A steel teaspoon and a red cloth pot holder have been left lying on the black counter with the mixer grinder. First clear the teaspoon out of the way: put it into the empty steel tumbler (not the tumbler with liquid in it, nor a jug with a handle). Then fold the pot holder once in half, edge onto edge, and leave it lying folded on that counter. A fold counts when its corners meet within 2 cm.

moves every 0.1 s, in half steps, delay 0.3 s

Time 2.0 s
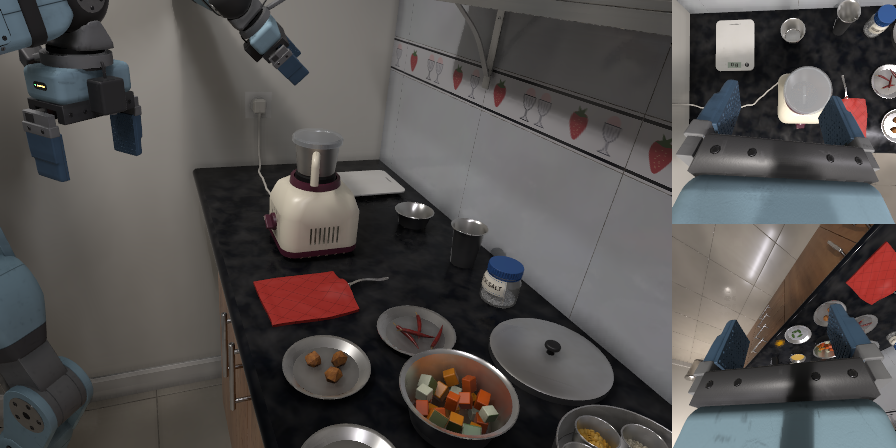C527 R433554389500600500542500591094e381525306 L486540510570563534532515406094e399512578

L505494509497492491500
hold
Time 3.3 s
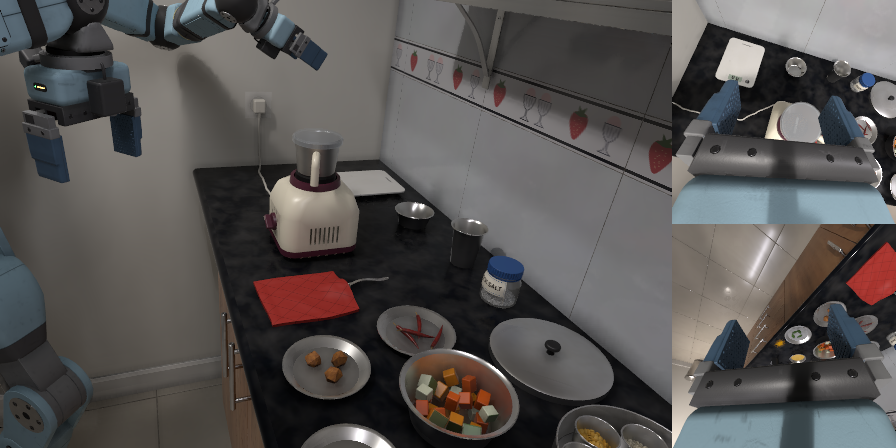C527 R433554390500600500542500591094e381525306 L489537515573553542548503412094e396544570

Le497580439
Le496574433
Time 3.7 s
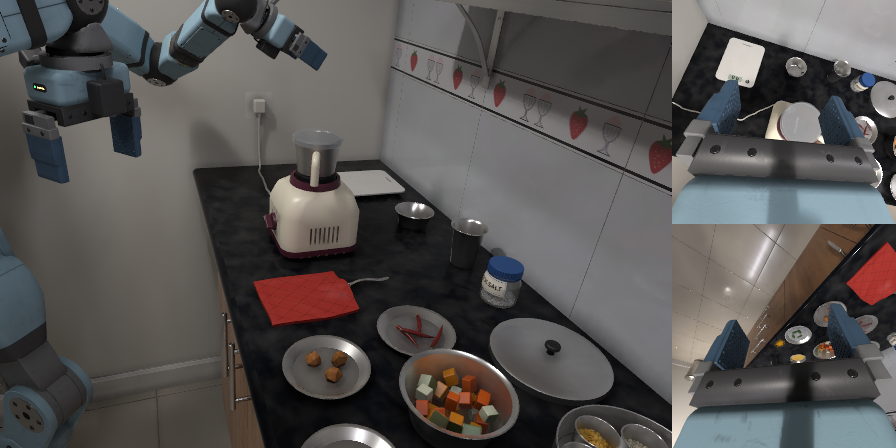C527 R433554389500600500542500591094e381525306 L489537515573554542548503412094e395563557

Le500562421
Le503556417
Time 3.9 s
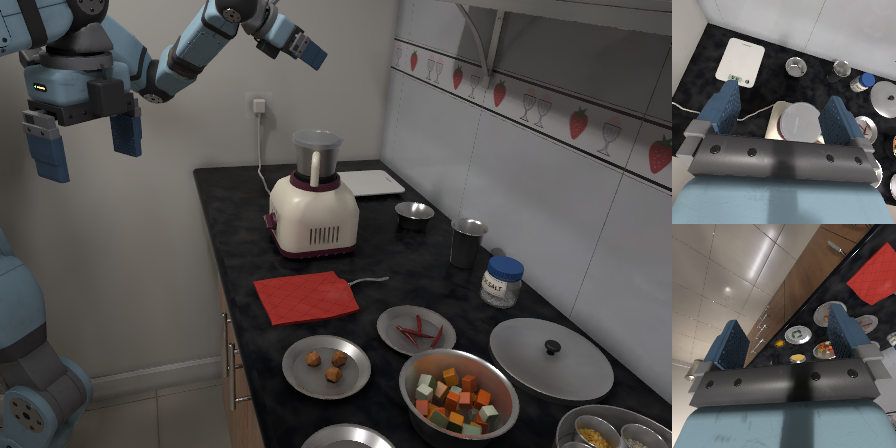C527 R433554389500600500542500591094e381525306 L489537515573553542548503412094e395571549

Le503552415
Le503546412
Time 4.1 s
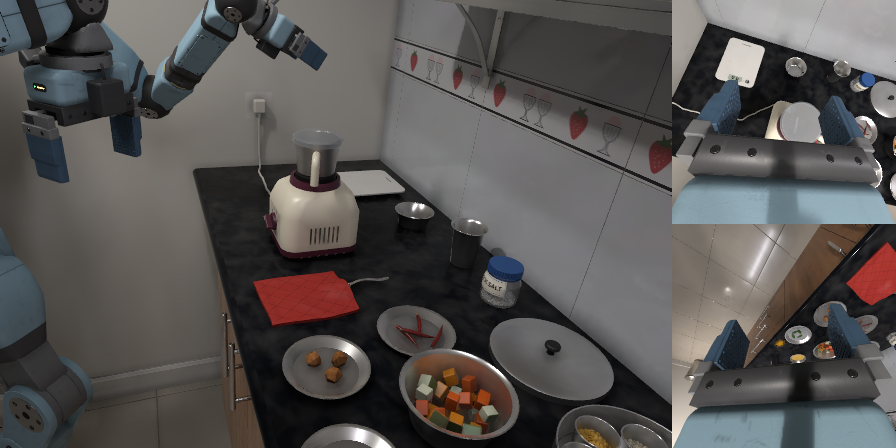C527 R433554389500600500542500591094e381525306 L489537515573553542548503412094e395578541

Le504540408
Le504534406
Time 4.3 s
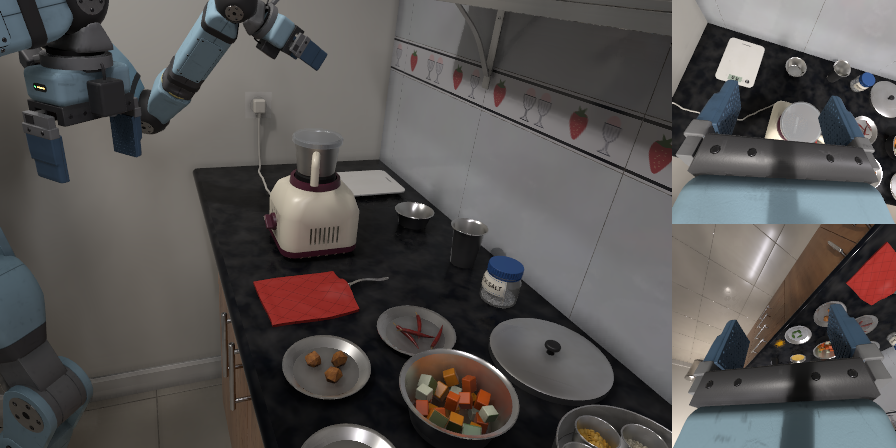C527 R433554389500600500542500591094e381525306 L489537515573553542548503412094e395584531

Le505528404
Le505522402
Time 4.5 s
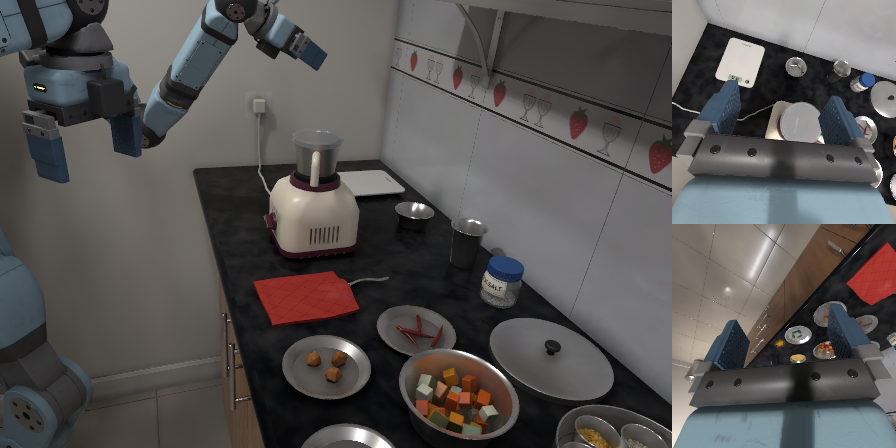C527 R433554389500600500542500591094e381525306 L489537515573554542548503412094e395588521

Le506516410
hold
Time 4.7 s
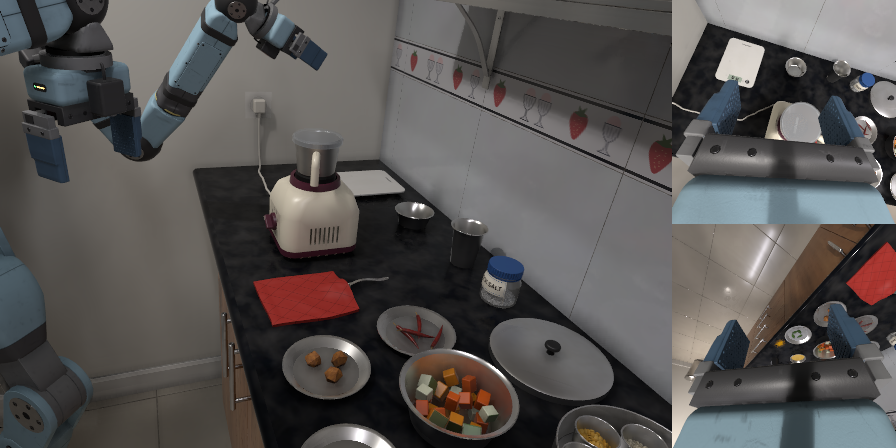C527 R433554389500600500542500591094e381525306 L489537515573553542548503412094e396591510

Le500502484
L500500502
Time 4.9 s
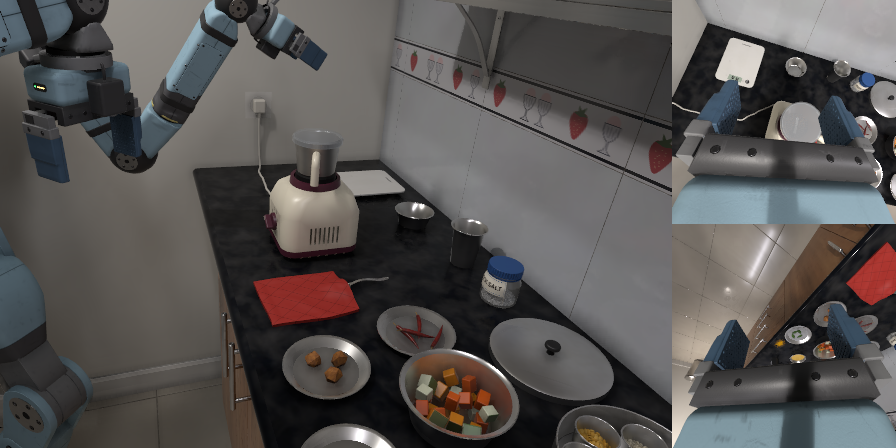C527 R433554389500600500542500591094e381525306 L489537515573553542548503412094e396593500

L500500502500498500500
hold
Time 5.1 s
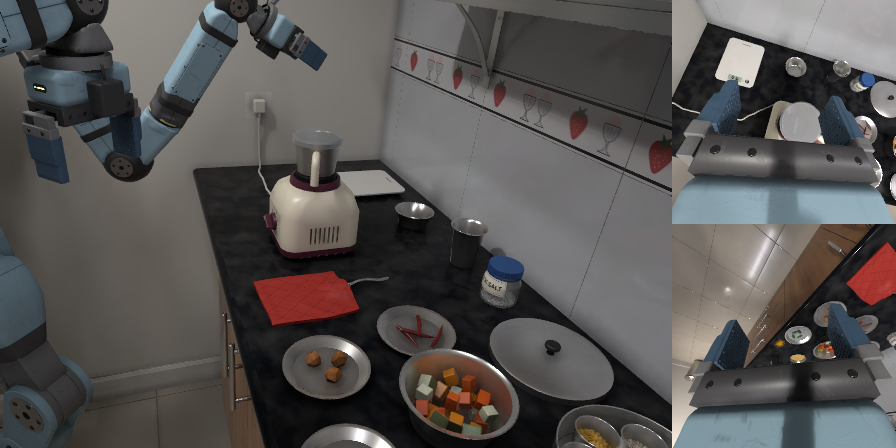C527 R433554389500600500542500591094e381525306 L489537515573553542548503412094e396593499

R504500503502502500460 L505500495500500500460
R512504512508512503460 L521506483495502503460
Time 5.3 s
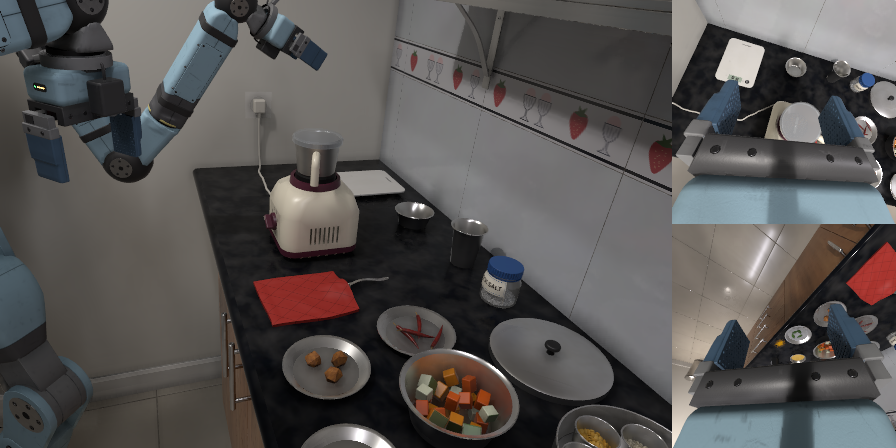C527 R433554389500600500542500591094e381525306 L489537515573553542548503412094e397593498

R525508522514522504460 L539512468489502506460
R540510532521532505460 L559518448484504510460
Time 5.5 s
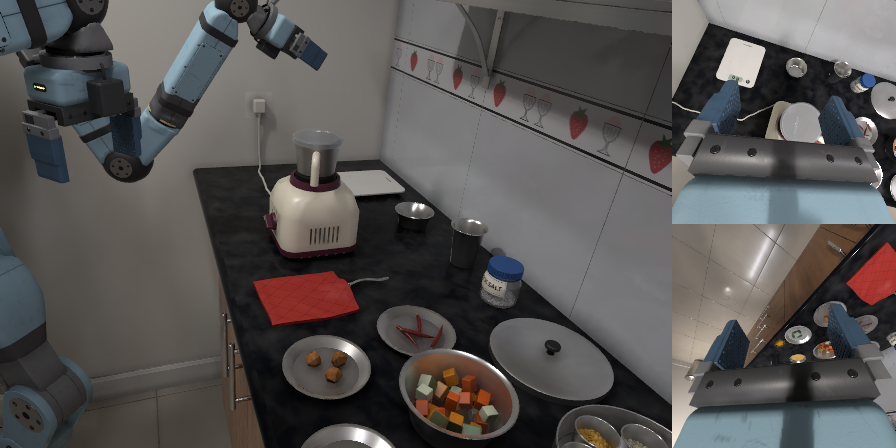C527 R433554389500600500542500591094e381525306 L489537515573553543549503413094e397593497

R549512540527542508460 L573524436482506513462
R554514545531546509460 L577524431479506515500
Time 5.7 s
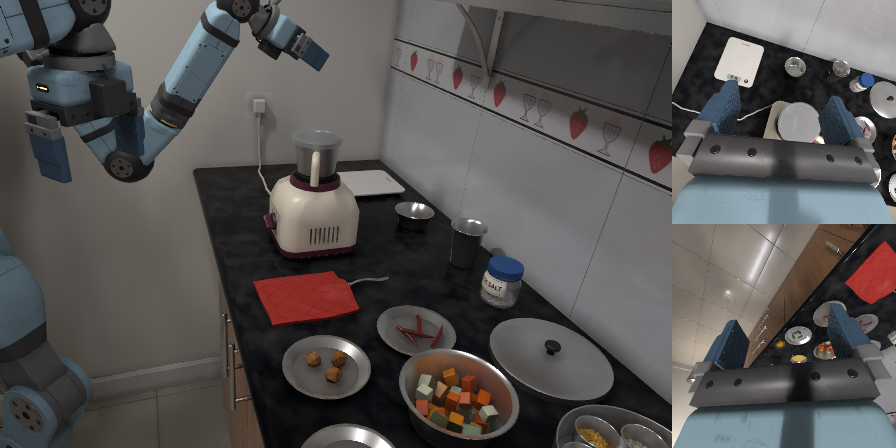C527 R434554391499600504547497588080e381527308 L492538512572556541548502412075e400592494

R556512545531546509469 L576524429477504519500
R554512545531546507500 L574526428476504523500
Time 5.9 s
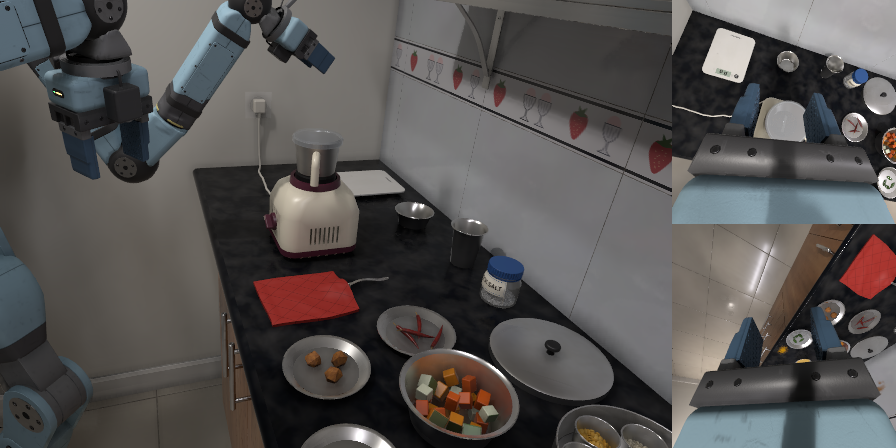C527 R439555395498599513559491580041e382531312 L499540506571561536546498411036e406589489

R554512545531546507500 L572526426476504525500
R556512545531546509500e500538542 L568530423475504531500
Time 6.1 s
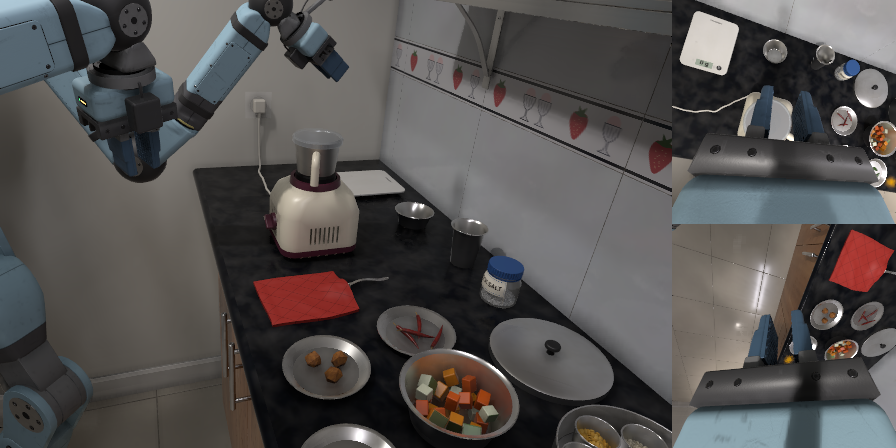C527 R445557400497597525573485567002e383534316 L508543498567568529545494411027e412585482

R558510545531546509500e499538544 L564532425476504535500
R558512545529546507500 L555530432478504539500
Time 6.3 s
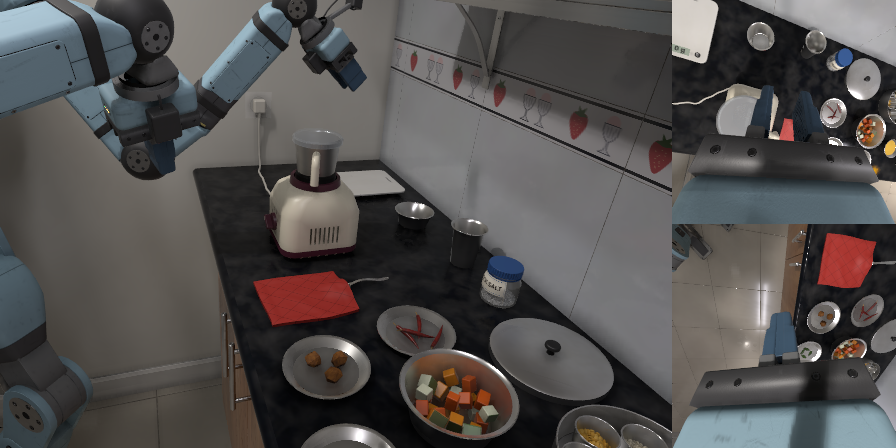C527 R451558405500593537584480551000e383538320 L516546490560577522545490411027e419579476

R558510545529546507500 L542528438479504543500
R558508543531546507500 L524526447481502546500
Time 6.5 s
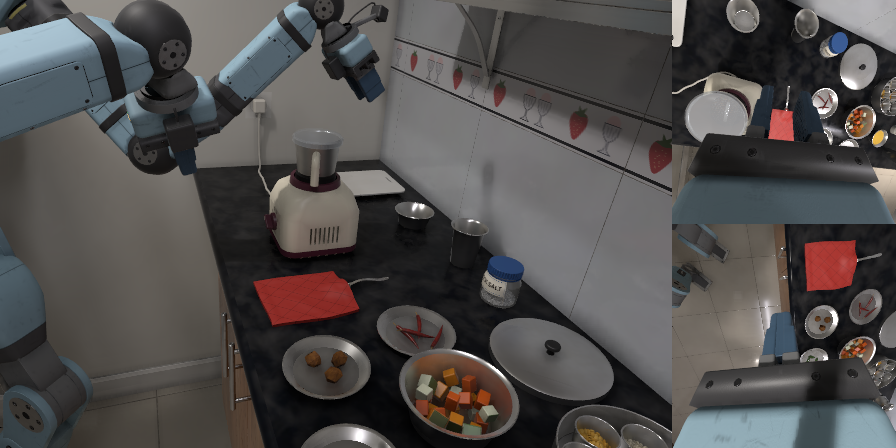C527 R458559410503588547592479533000e383542325 L524549482550585514545488412027e425572470

R558510543531548507500 L511522455485502546500
R558510541531548509500 L503518468489502545500e536430461
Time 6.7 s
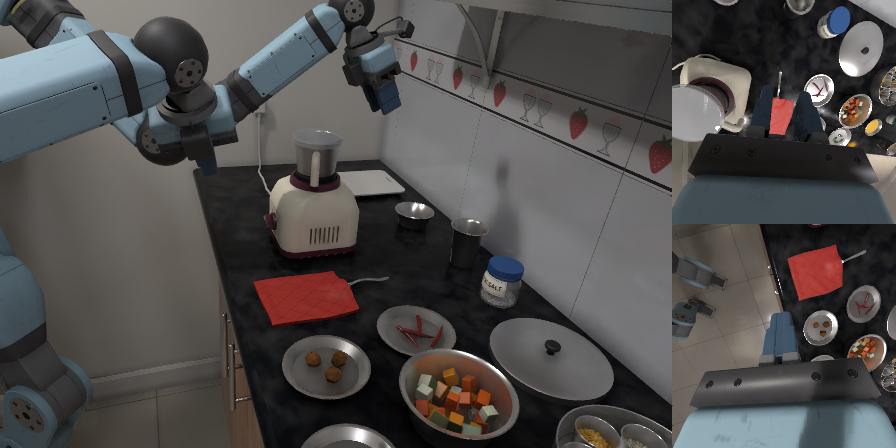C527 R464561415510583556597479514000e383545330 L530553474536593506546488412027e432564466

R558510541531546509500 L495514477492502541500e527414419
R555510539529544507500 L491510480495502532500e517420418
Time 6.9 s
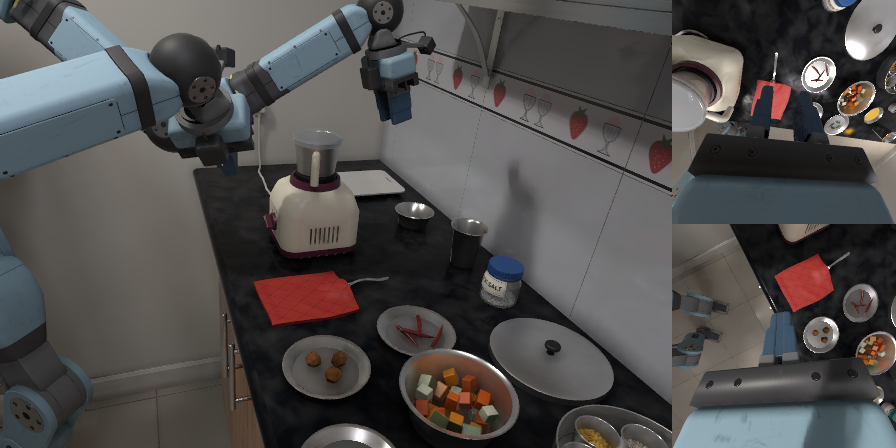C527 R471562420518576563598482494000e383548335 L532556469519598499547490412027e437557464

R549508534527542506500 L491506482497502522500e510440447
R538506526519532505500 Le506470477
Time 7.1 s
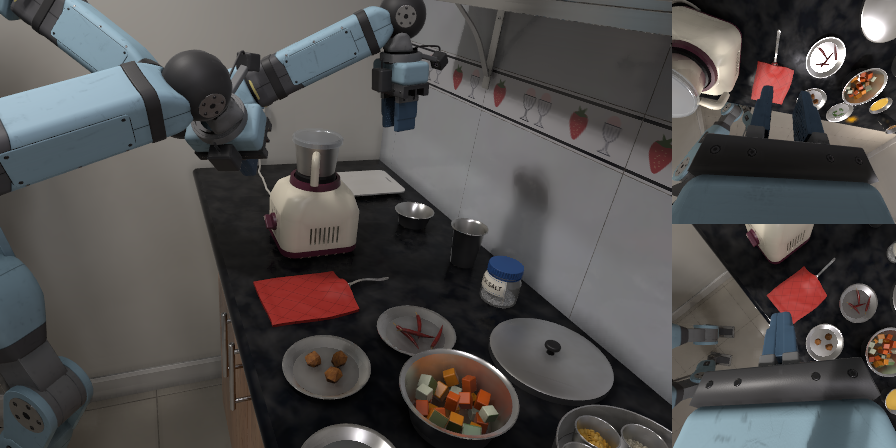C527 R476562423524571566597486479000e383549338 L532557466506600496548494412027e438553461

R527504520512522502500 L498500502502500502500
R515502510506512501500
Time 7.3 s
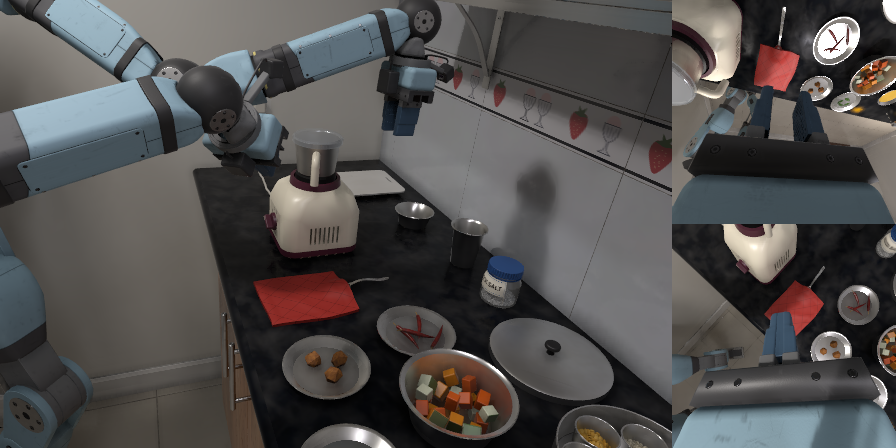C527 R483564429536563569591494458000e383552346 L531559463491599493547499412027e441541449

L500502500500500500500
hold
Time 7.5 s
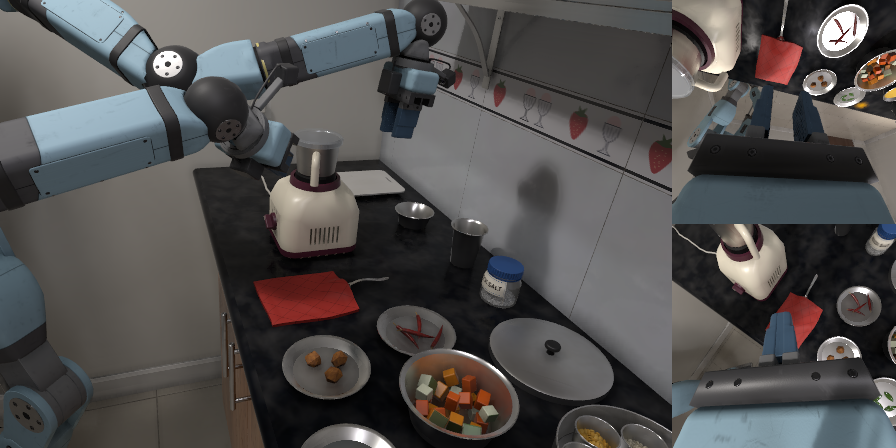C527 R487564431542559569586499449000e383552349 L530559463488599493547499412027e441540448

R500498498500500498500 L500500500
R500500500
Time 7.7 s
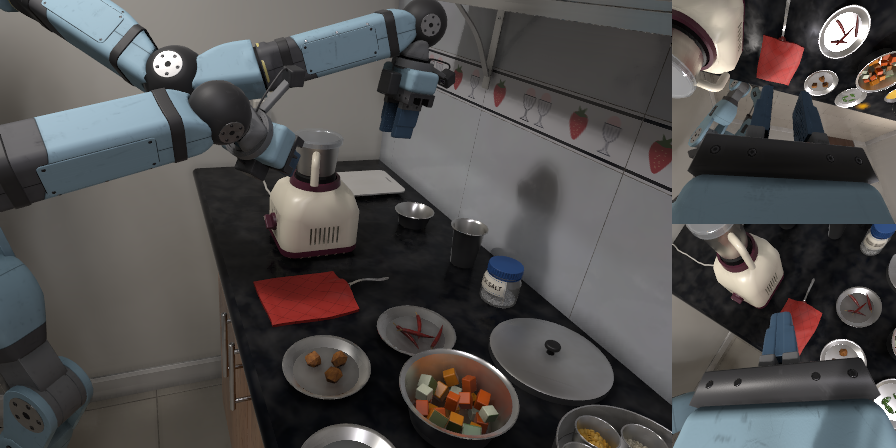C527 R488565432544558569584500446000e383552349 L530559463488599494547500412027e441540448

hold
R500506500 L500506500
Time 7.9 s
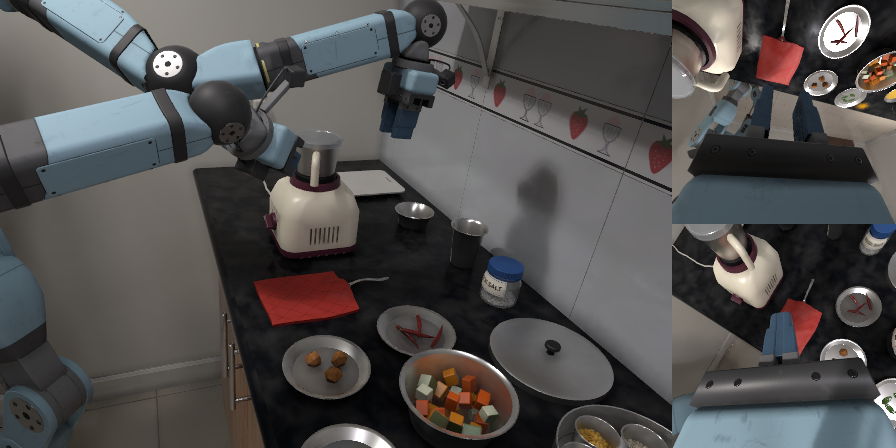C527 R488565432544558569584500446000e383552349 L530559463488599493547500412027e441540448

R500516500e497518504 L500516500e500514500
R500526500e500532502 L500526500e500526500
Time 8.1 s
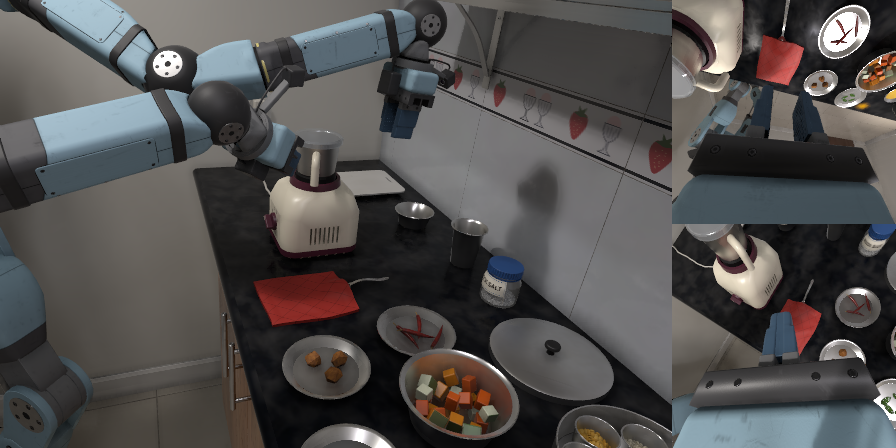C527 R488565432544557569584500446000e383552349 L530559463488599493547500412027e441540448

R500536500e500538500 L500536500e500536500
R500542500e500540500 L502544500e500540500
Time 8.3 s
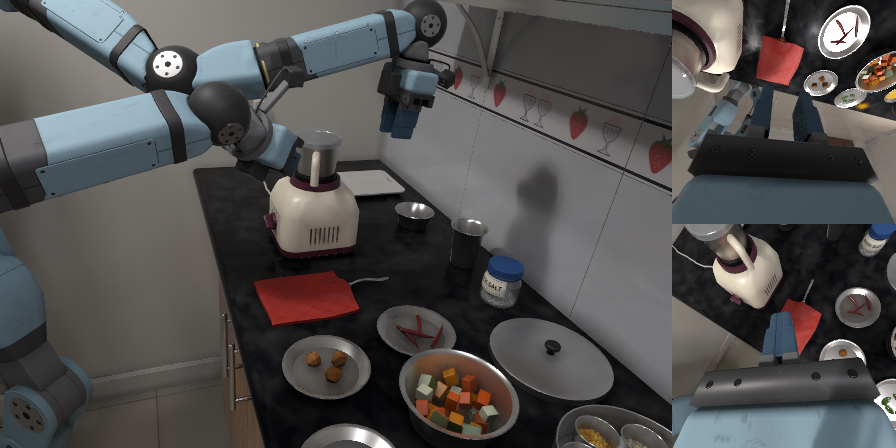C527 R488565432545557569584500446000e382554350 L530560463488599493547500412027e441541449

R500552500e498544502 L500552500e498544500
R500546500e500542502 L500544500e500542500
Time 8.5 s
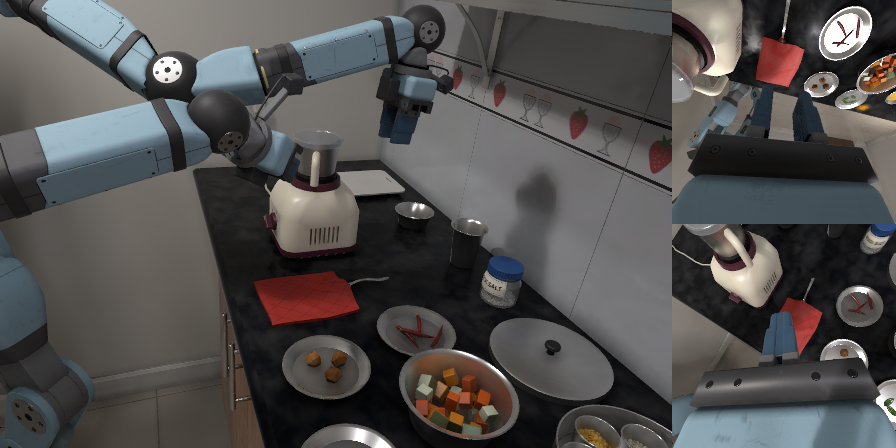C527 R488569432544557569584500446000e382558350 L530563463488599493547500412027e441545448

R500542500e500540500 L500542500e500542500
R500540500e500540500 L500540500e500540500
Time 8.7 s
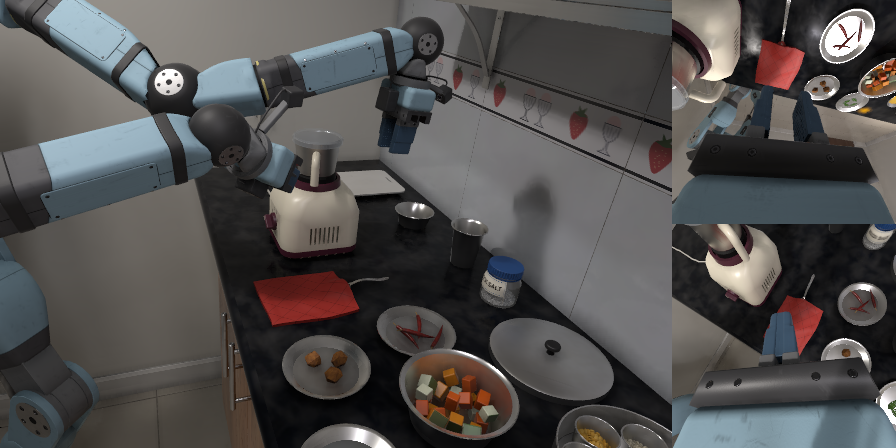C527 R488574432544557569584500446000e382563350 L530569463488599493547500412027e441550448

R500538500e500540500 L500538500e500540500
R500538500e500540500 L500538500e500540500
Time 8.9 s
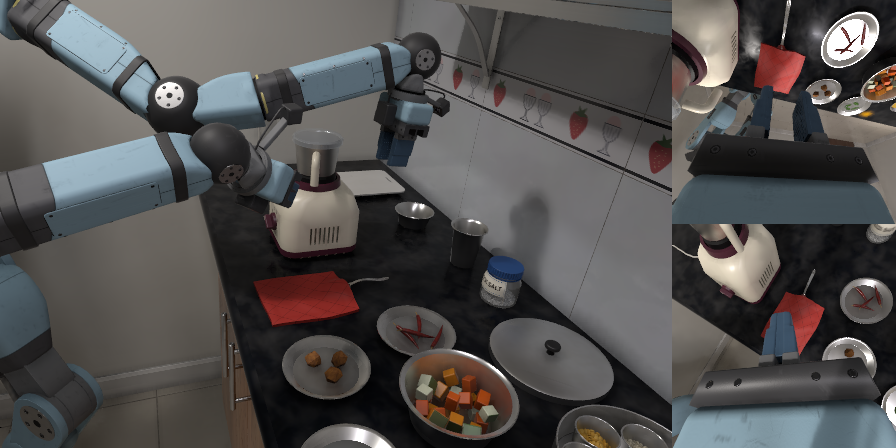C527 R488579432544557569584500446000e382567350 L530574463488599493547500412027e441555449

R500542500e500540500 L500540500e500540500
R500540500e500540500 L500540498e500540500
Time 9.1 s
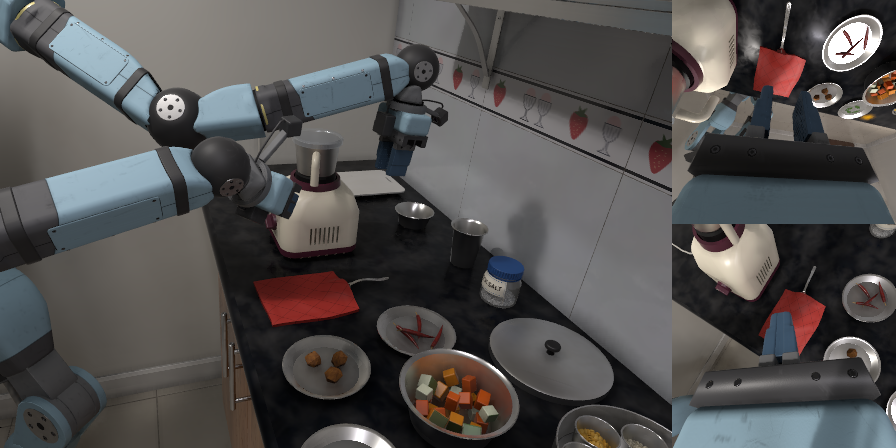C527 R488584432544557569584500446000e382572350 L530579463488599493547500412027e441559449

R500540500e500540500 L500540500e500540500
R500538500e500538500 L500538500e500538500
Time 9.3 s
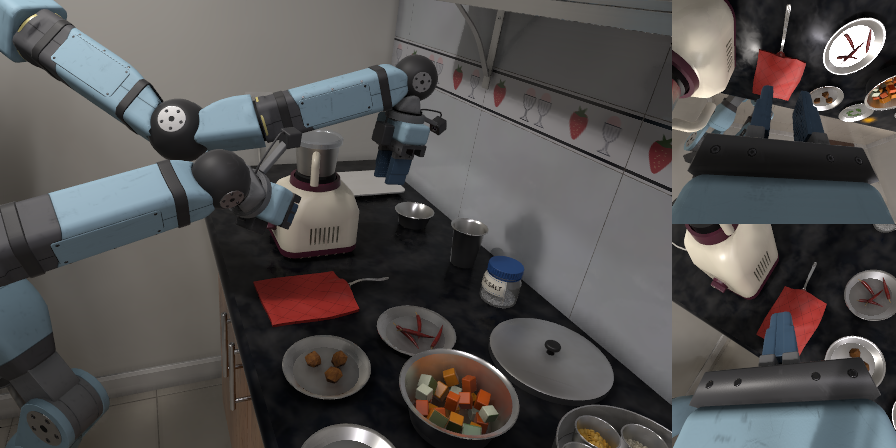C527 R488587432544557569584500446000e382574350 L530582463488599493547500412027e441561449

R500538500e500538500 L500538500e500538500
R500536500e500538500 L500536500e500538500
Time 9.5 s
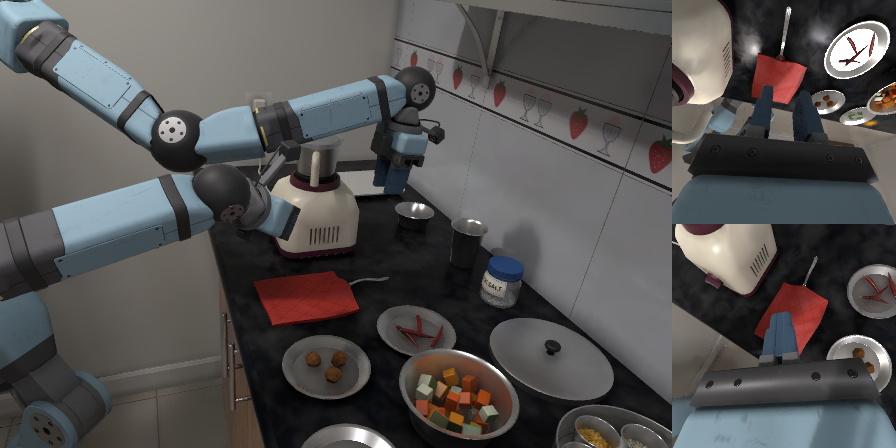C527 R488593432544557569584500446000e382581350 L530587463488599493547500412027e441568449

R500538500e500540500 L500538500e500540500
R500542500e500540500 L500542500e500540500
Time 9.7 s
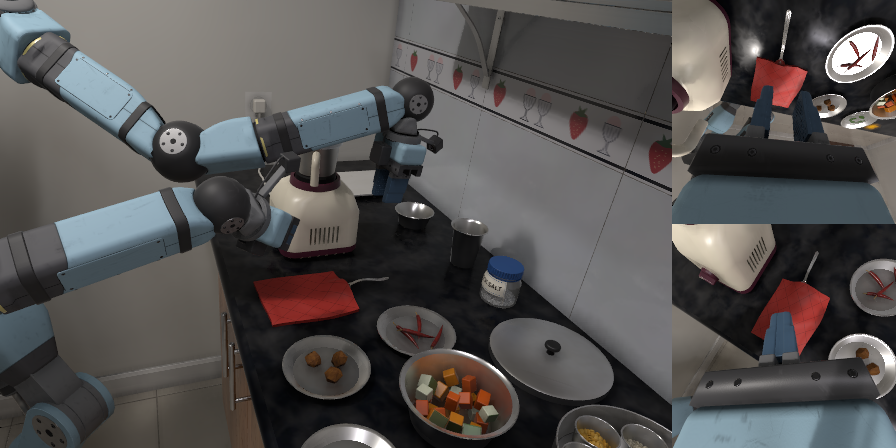C527 R488597432544557569584500446000e382585350 L530592463488599493547500412027e441572449

R500540500e500540500 L500540500e500540500
R500538500e500540500 L500538500e500540500
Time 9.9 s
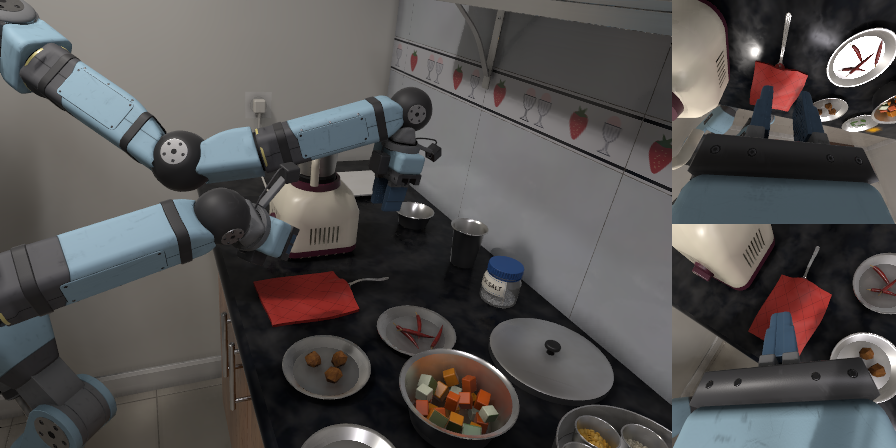C527 R488602432544557569584500446000e382590350 L530596463488599493547500412027e441577449

R500538500e500540500 L500538500e500540500
R500540500e500540500 L500540500e500540500
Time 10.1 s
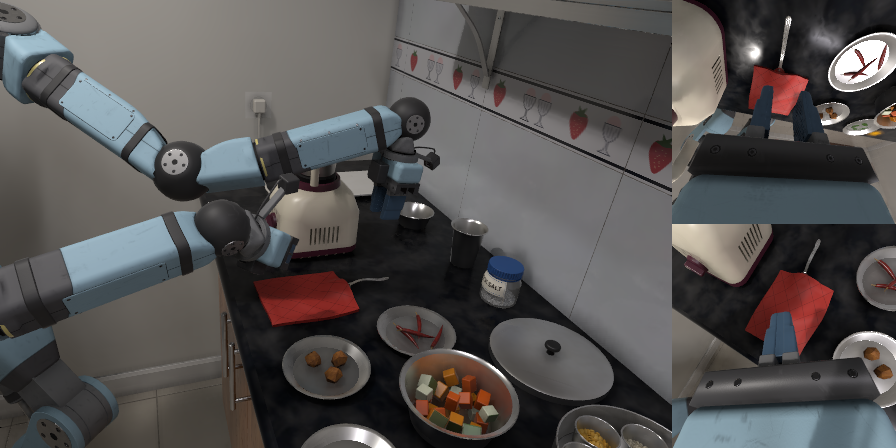C527 R488606432544557569584500446000e382594350 L530601463488599493547500412027e441581449

R500538500e500538498 L500538500e500538500
R500532500e502536498 L500532500e502536500
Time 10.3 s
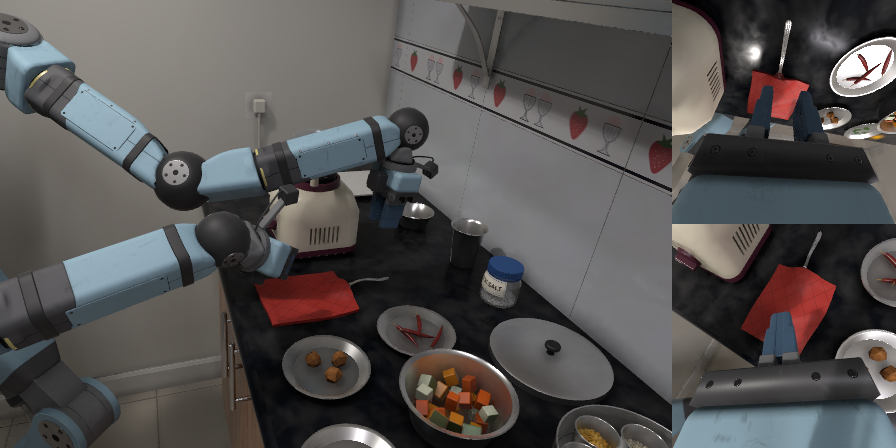C527 R488611432544557569584500446000e382599350 L530605463488599493547500412027e441586449

R500522500e502530498 L500522500e502528498
R500510500e502516500 L500510500e502514498
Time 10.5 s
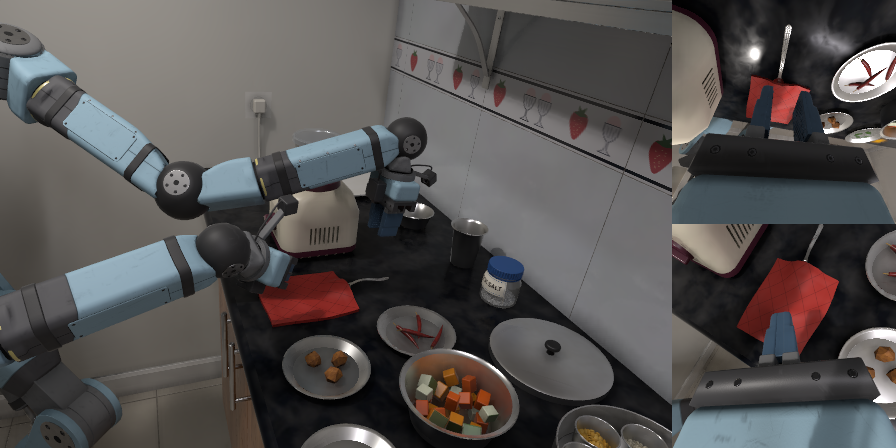C527 R488615432544557569584500446000e382603350 L530609463488599493547500412027e441590449

R500502500
L498500500
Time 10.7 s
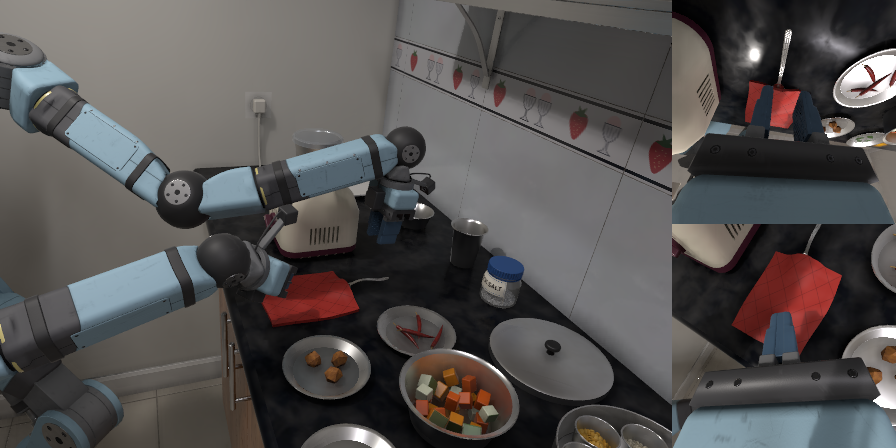C527 R488618432544557569584500446000e382606350 L530613463488599493547500412027e441594448

hold
hold
